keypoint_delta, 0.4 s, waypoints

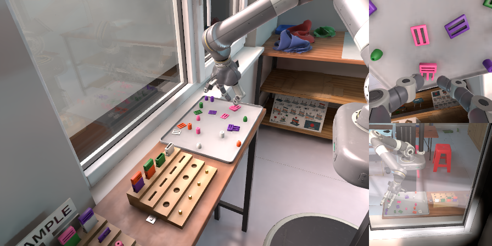R 154 493 884, 23 95 21, -60 -4 80, 19, tips 0 -22 176, 30 124 157, 0 20 178, -30 124 157. Camera 552, -5 56 83, 100 8 0

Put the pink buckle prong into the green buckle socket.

R503522499497500505502500498t500500500i500500500m500500500r500500500
